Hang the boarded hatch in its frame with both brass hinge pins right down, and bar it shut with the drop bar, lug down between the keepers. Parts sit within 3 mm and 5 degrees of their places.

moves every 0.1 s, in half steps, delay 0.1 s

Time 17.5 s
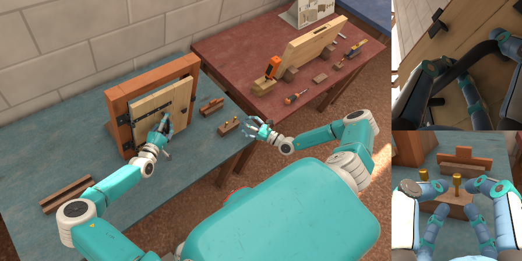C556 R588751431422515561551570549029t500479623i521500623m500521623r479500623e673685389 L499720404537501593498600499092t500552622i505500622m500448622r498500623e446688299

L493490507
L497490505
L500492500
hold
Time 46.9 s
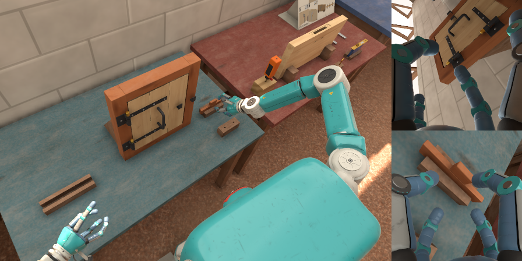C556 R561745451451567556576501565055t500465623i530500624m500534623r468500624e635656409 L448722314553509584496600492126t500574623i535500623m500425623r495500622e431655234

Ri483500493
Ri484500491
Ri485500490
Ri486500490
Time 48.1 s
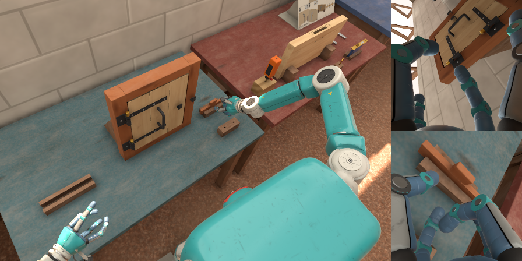C556 R560746453452568556576500565055t500465623i485500593m500534623r470500624e633656410 L448722314553509584496600492126t500574623i535500623m500425623r495500622e431655234

R473536542498504496500i498500495
R477530533i499500496
R484520520i499500497
R493510510i500500497
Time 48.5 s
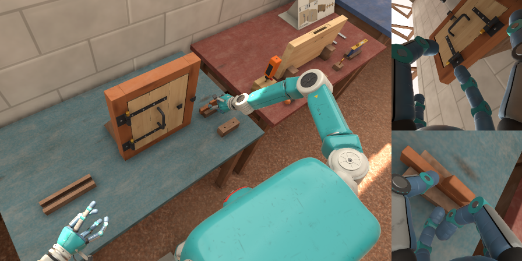C556 R555754462455570556578499563055t500465623i482500586m500534623r470500624e622663410 L448722314553509584496600492126t500574623i535500623m500425623r495500622e431655234

Ri500500497
Ri500500497
Ri500500498
Rt500508500i500500497m500495500
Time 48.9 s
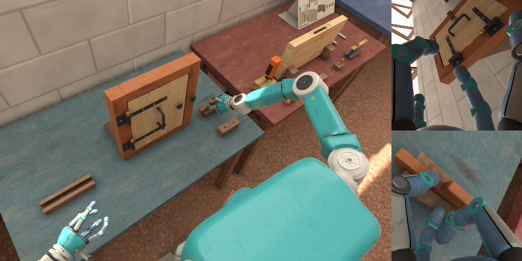C556 R554756463455570556578499563055t500465623i482500583m500534623r470500624e620665410 L448722314553509584496600492126t500574623i535500623m500425623r495500622e431655234

Rt500505502m500497501
Rt500506501i501500498m500497501
Rt500506501m500497501
Rt500506501m500497501
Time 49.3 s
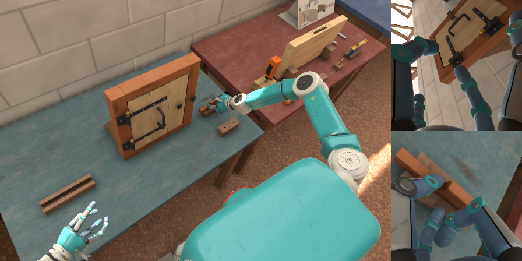C556 R554756463455570556578499563047t500471625i482500580m500531624r470500624e620665410 L448722314553509584496600492126t500574623i535500623m500425623r495500622e431655234

Rt500506501m500497501
Rt500507500m500496501
Rt500509499m500495500
Rt500508499
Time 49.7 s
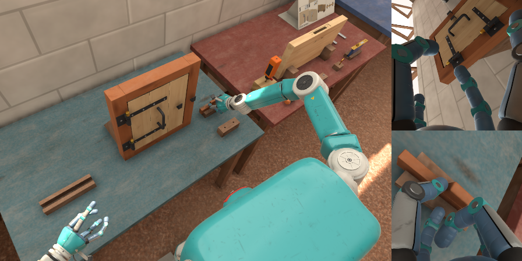C556 R554756463455570556578499563038t500478626i483500579m500529625r470500624e620665410 L448722314553509584496600492126t500574623i535500623m500425623r495500622e431655234

Rt500509499m500493499
Rt500510498
Rt500509497
Rm500491498
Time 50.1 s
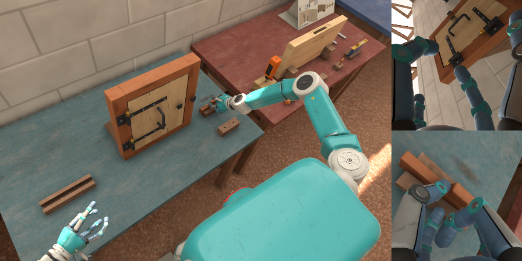C556 R554755463455570556578499563036t500481627i483500579m500531626r470500624e621664410 L448722314553509584496600492126t500574623i535500623m500425623r495500622e431655234

R501494498
R501474498
R500452500
R502434494
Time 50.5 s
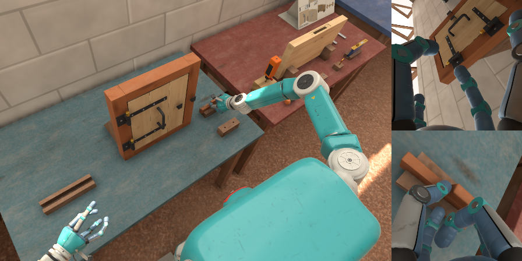C556 R554752463455570556578499563035t500483626i483500579m500532627r470500624e621660410 L448722314553509584496600492126t500574623i535500623m500425623r495500622e431655234

R506424485
R513424460
R514426437501500503500
R498424428e534446489
